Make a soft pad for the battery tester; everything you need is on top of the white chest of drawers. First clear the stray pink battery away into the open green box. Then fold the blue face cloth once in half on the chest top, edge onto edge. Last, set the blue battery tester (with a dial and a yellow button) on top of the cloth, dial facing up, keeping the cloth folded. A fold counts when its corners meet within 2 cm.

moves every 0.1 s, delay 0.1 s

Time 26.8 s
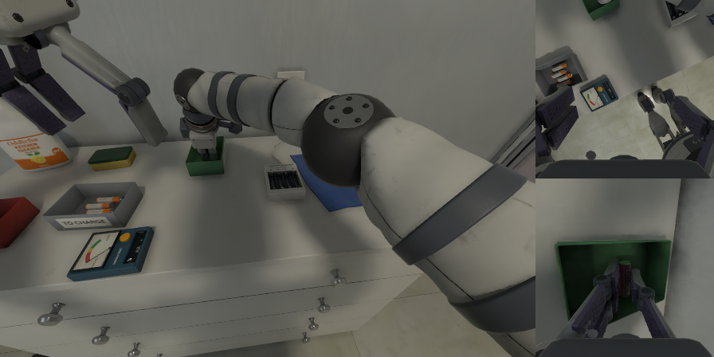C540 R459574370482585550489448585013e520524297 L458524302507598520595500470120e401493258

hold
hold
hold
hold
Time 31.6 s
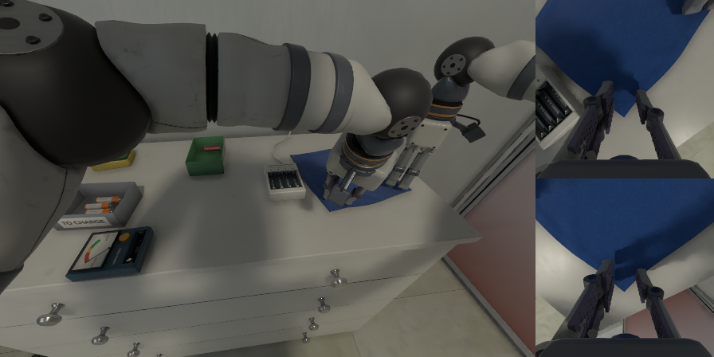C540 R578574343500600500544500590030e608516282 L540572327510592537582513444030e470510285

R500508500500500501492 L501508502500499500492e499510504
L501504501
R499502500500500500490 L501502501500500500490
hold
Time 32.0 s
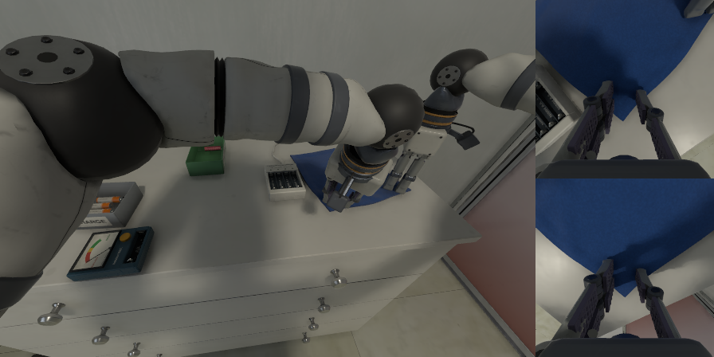C540 R578577343499600500544500590024e609518283 L540575328510592537583513445030e471513287

R499502499500500500490 L502502501e500506501
R499502499500500500490 L502502501500500500490e499508502
R499502500500500500494 L502502500500500500490e500507502
R498502500499500500495 L502502500500500500492e499508502
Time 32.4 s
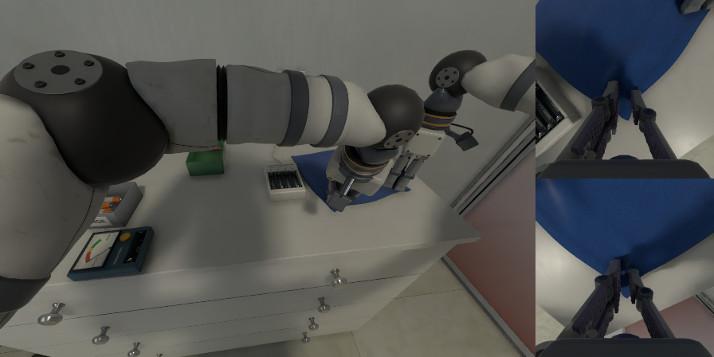C540 R578577343500600500544500590007e609518283 L540576329510592537582513445013e471515287

L502502500500500500495e500508502
hold
hold
hold
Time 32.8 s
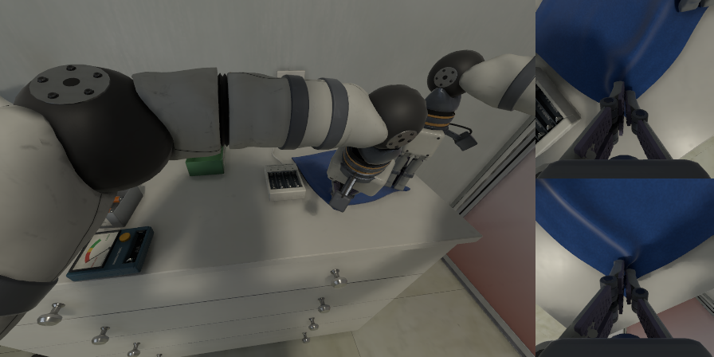C540 R577577343500600500544500590001e609518283 L541576328510592537582513445001e471517288

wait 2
R500498500 L501499500
R500495500 L501495500
R500490500 L500490500
R500486500 L500486500
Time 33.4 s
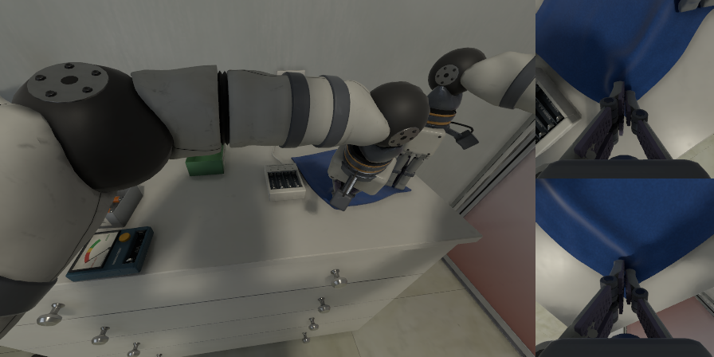C540 R577576342500600499544501590001e608518283 L541574328510592537582513445001e471517287

R500487500500500500495 L500487501
R500491500 L500491500
R500495500 L500496500
hold
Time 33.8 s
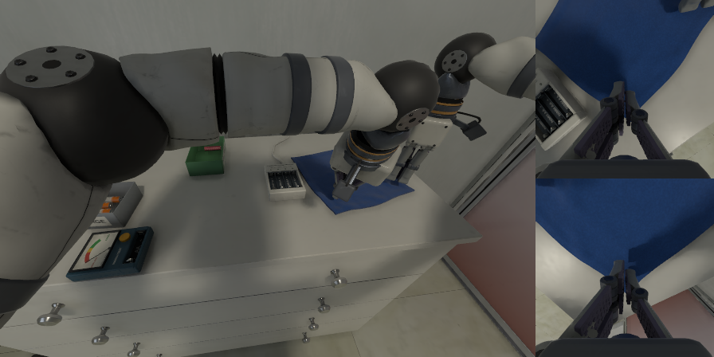C540 R577571343500600500544501590001e608516282 L541570328510592537582513445001e471515287

hold
hold
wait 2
R500501500500499500540 L501500500500500500540
R500501501500499500540 L501501500499500499540
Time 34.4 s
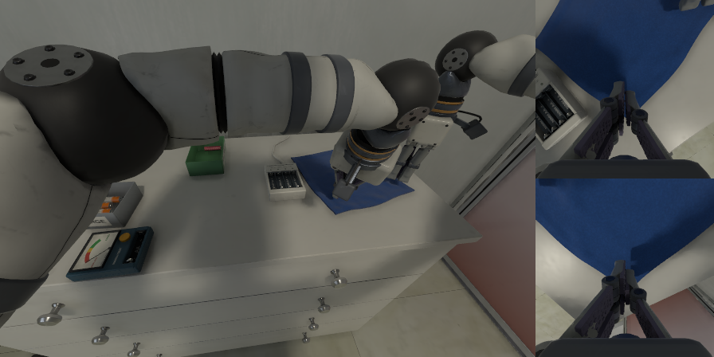C540 R577571343500600500544501590000e608516283 L541570328510592537582513445001e471514287

R500502501500499500540 L501502500499499499540
R500502501500498500540 L502502500499499498540e498506502
R501503501501498500540 L503503500499499498540e499510503
R501503502501498500540 L502504501499499498534e498510503
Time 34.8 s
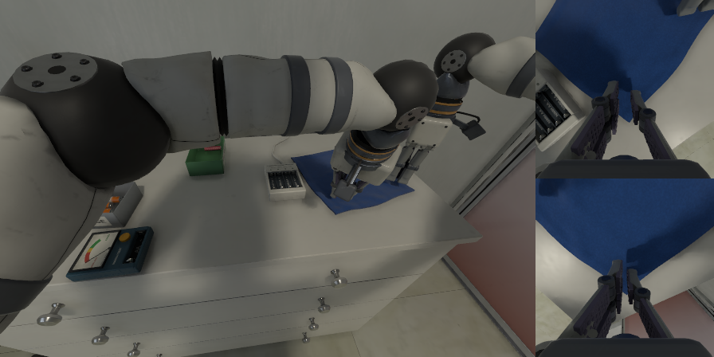C540 R577571343500600500542501591015e608516283 L542570328511593536583511445028e471515287

R501505502500498500522 L502505501499499499500e500507501
R500507501 L502507500499499499500
R500510500 L502509499
R500510500 L500510500
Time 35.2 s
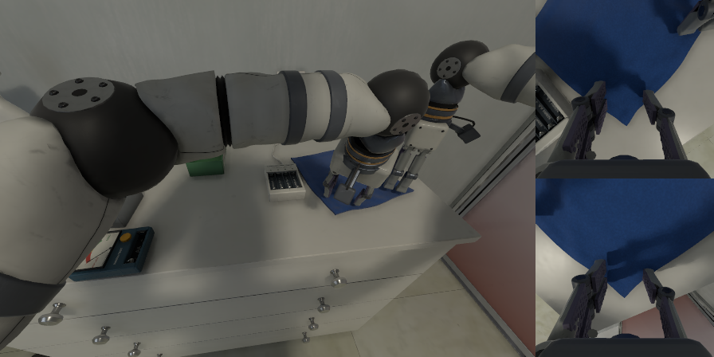C540 R578574344500600500540500592049e608517283 L542573329513593534584508447050e471519288

R500508500 L500508500
R500505500 L500506500
R500503500
hold
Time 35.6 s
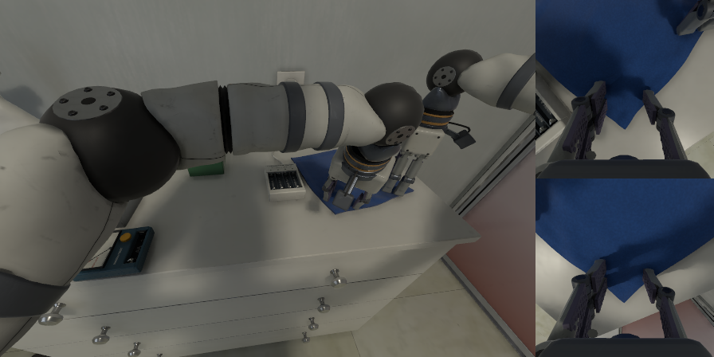C540 R578577344500600500540500592049e608518283 L543576329513593535584508447050e471521288

hold
R500502500500500500495 L500501501500500500495
hold
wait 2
R501502500
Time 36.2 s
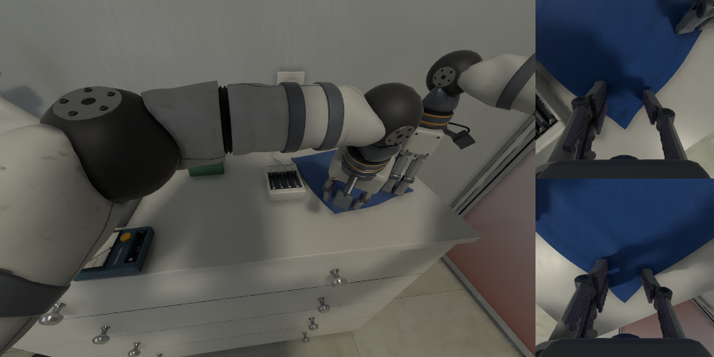C540 R577577344500600500540500592045e608518284 L543576329513593535584508447046e471521289

hold
R501502500500500500496 L500501500500500500495
hold
R500502500500500500495 L501502500500500501497
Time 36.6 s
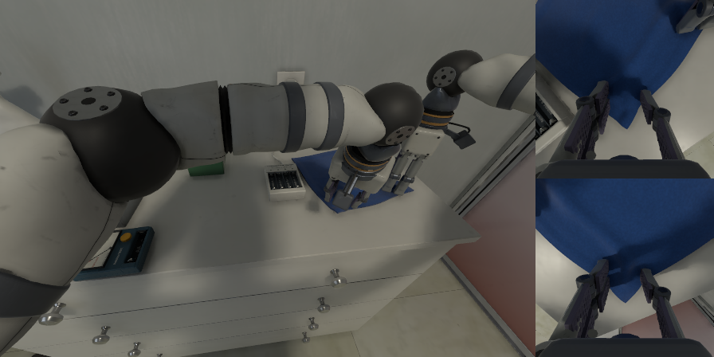C540 R578577344500600500540500592041e608518283 L543576329513593535584509447040e471521288

R500501500 L501501500500499501500
hold
Le498509502
R500502500500500499496 L500501501500500500495e500517504
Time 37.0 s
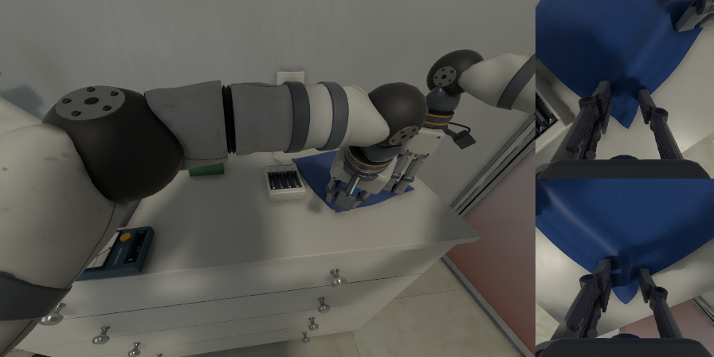C540 R577577344499600500540500592037e608518283 L543576329511593535584510447038e472521288

L500502501
R500501500500500500496 L501502501501500501496
hold
L501501500501500501500
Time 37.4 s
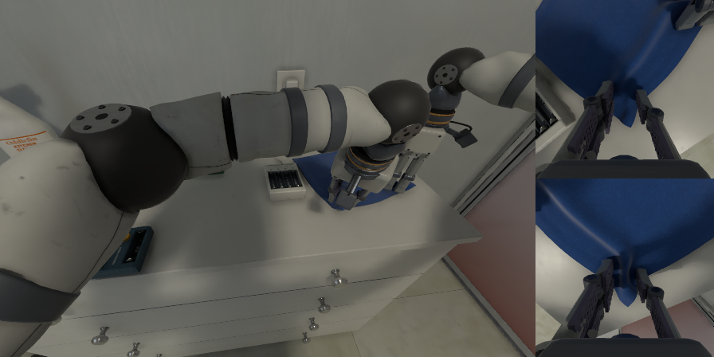C540 R577576343500600500540500592029e608517283 L543575329511593536584510447029e472524289

Le501504500
Le501511501
R500502500500500500495 L501501500500500500496e501515501
L500502501500499501500e503511500
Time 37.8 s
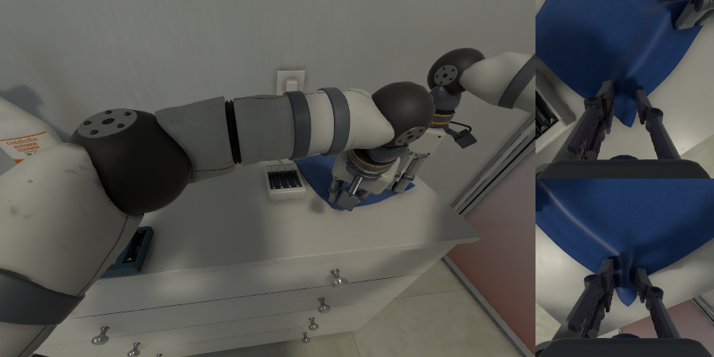C540 R577576343500600500540500592029e608518283 L543575329510593536584511447029e472526289

L500502501501499501500
L501501500501499501500
hold
hold
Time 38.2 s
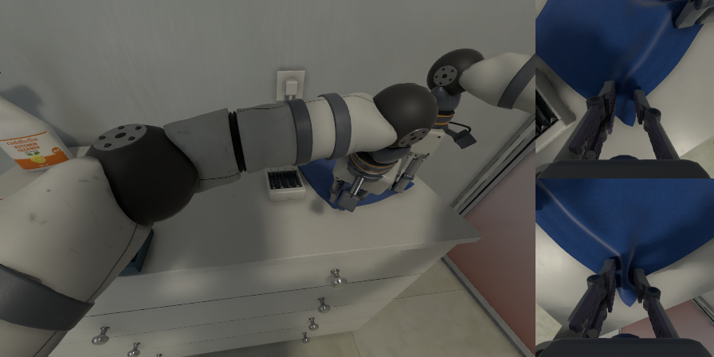C540 R577576343500600500540500592024e608518283 L543575329509592537585513448025e474528289

hold
hold
Le500510500
R500501500500500500496 L500501501500500500495e500515500
Le502512500
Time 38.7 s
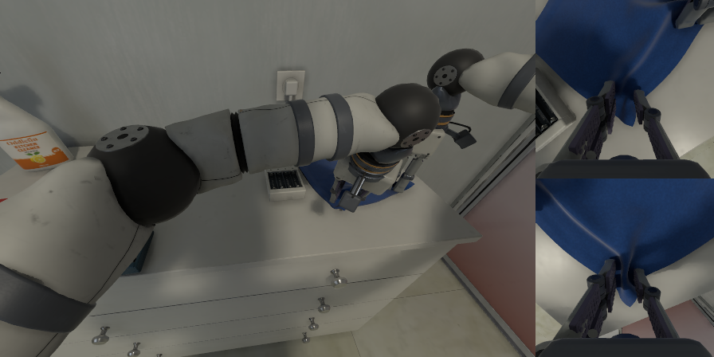C540 R577576343500600500540500592024e608518283 L543575329509592537585513448025e474529289

R500502500500500500496 L500502501501499501495
hold
hold
L500501500
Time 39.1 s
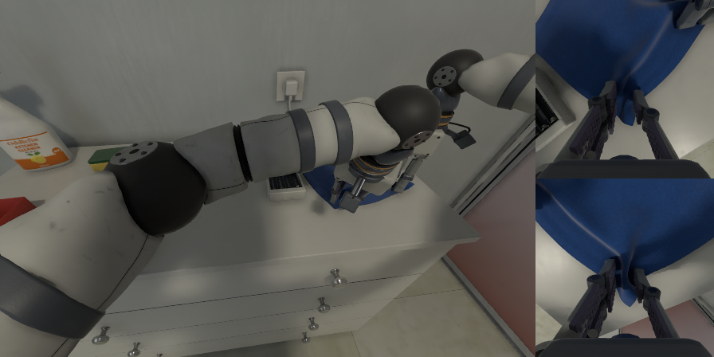C540 R577577343500600500540500592024e608518283 L543576329508592538585514449020e475532288

R500501500500500500490 L500501500500500501494
hold
R500502500 L501501500
hold
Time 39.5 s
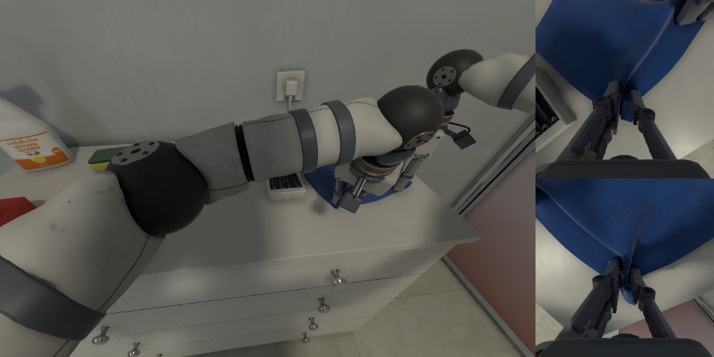C540 R577577343500600500540500592014e608518283 L543575329507592538585515449014e475532288

hold
R500501501500500500495 L500501500500500499495
hold
R500501500
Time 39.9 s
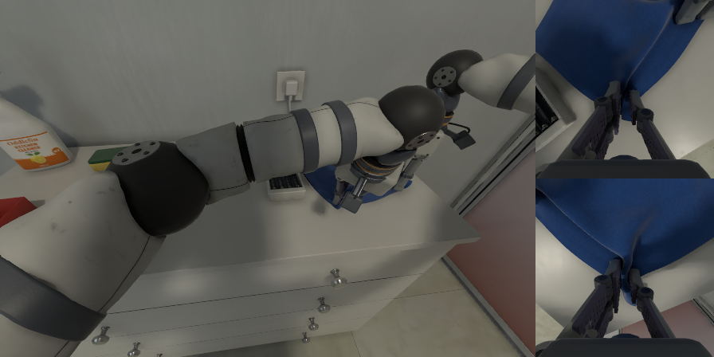C540 R577577343500600500540500592009e608518283 L543575329507592538585515449009e475532288

R500501500
R500501500500500500497 L500501500500500500497
hold
R500501500
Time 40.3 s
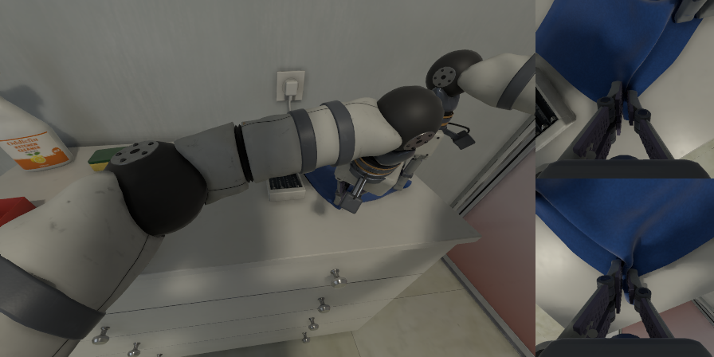C540 R577577343500600500540500592006e608518283 L543575329507592538585514449004e475532288

hold
hold
R500502500500500500490
hold
hold
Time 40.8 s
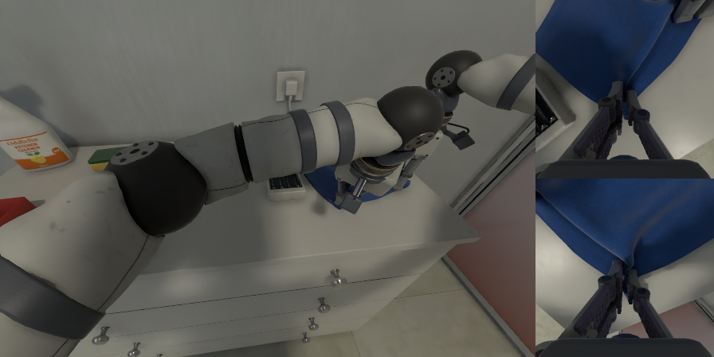C540 R577577343500600500540500592004e608518283 L543575329508592539585514449004e475532288

R500501501
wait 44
R500501500
hold
hold
hold
hold
R499497499 L498497499500502500500
R498492496 L496491497500504498500
R498481491501501499500 L493481494500506496500
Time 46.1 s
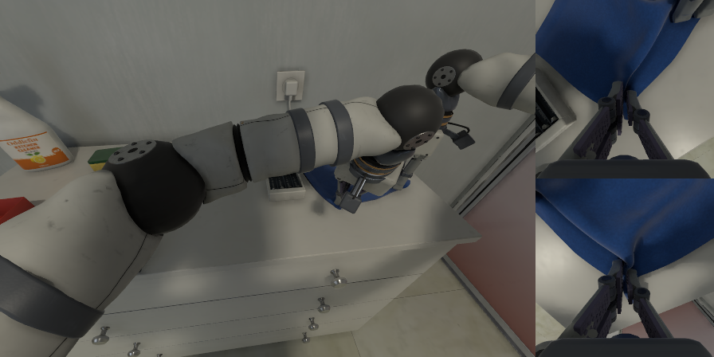C540 R576576343500600500540500592004e608517283 L543575328508592539584514448004e474532288

R499472486502502499500 L492472491499508496500
R500462481505504499500e513493481 L494463487499508497500
R503456476508505499500 L497456485499508498500
R505451472511507498500 L500451482498507499500e496467496
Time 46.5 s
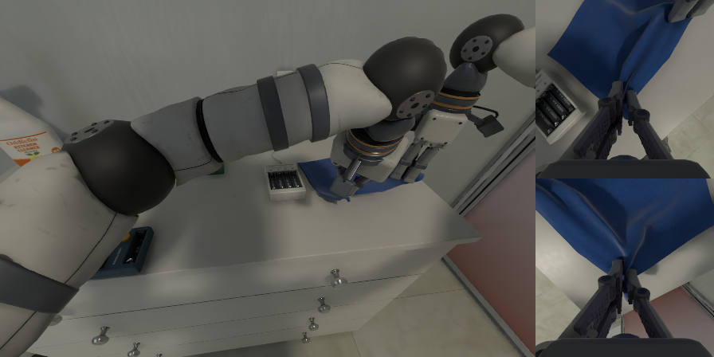C540 R576564336501600506543494590004e611514278 L541562324518591537579509439004e467528290

R505449469511509498500 L501449481498507500500e500459492
R505449469511509497500 L501449481498506501500e501455488
R506449470511509497500e509497481 L501450482498506501500e502456485
R506453472511509497500e506500487 L501453484498506500500e503461484
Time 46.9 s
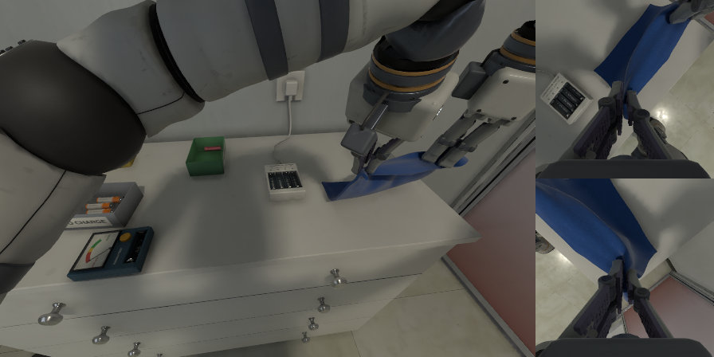C540 R577544325504597523552479583004e618512267 L541542317521592534573508432004e466514288

R505462477510508498500e504503493 L501462488498506500500e504474487
R503478491508506499500e502500496 L500478499499504500500
R501499507504504499500e500502502 L498499510499502501500
R499516522 L496517524499501500500
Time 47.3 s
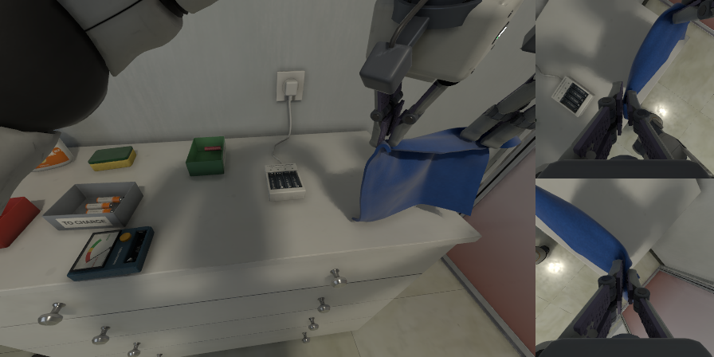C540 R579531318508594534559468574004e620512263 L542530314524592530568506427004e467502283

R498523531500501501500 L495524532
R497525536499500501500 L494526537501500500500
R498524538499500502500 L495525537
R498527536497500501500 L495527536502499499500
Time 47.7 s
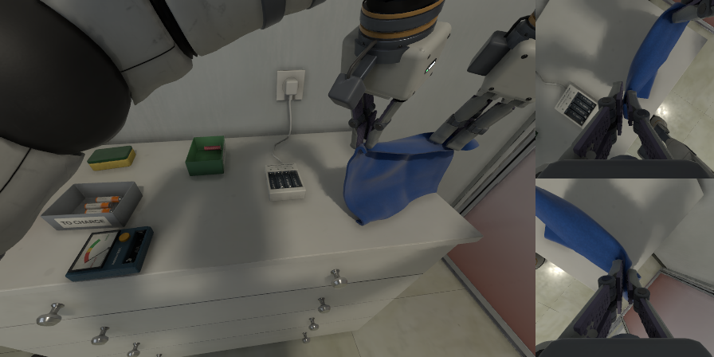C540 R577539330507594532560470574004e618513267 L540538326525592530567506426004e467507285

R498530533496500502500 L495530533502499498500
R498532529495500502500 L494533529
R498532525494500502500 L495533524502500499500
R499526518495500501500 L496528518502500499500
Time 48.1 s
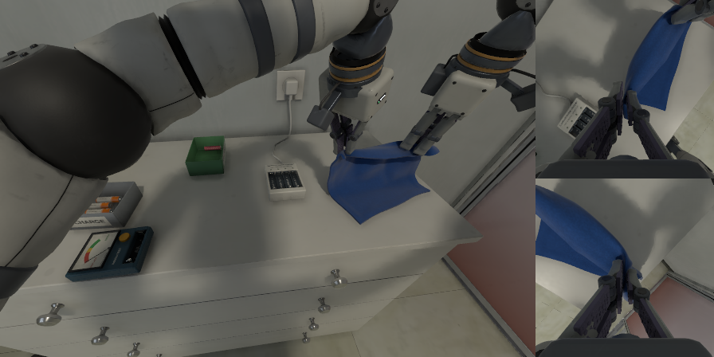C540 R576551342504597525561478576004e614513274 L539550338526591531567506426004e467514288

R500518512497501500500 L497519512
R501509506 L498509506501499500500
R501504503499500500500 L499504503
R501501501
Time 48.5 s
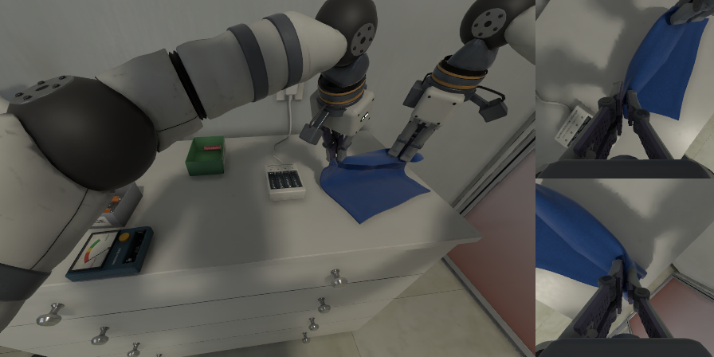C540 R576557346503598521561482577004e610514279 L538556342528590533568506426004e466519290

hold
hold
R503502499499499499500 L501503497500499500500
R505505498498496499500 L504505493500498500500
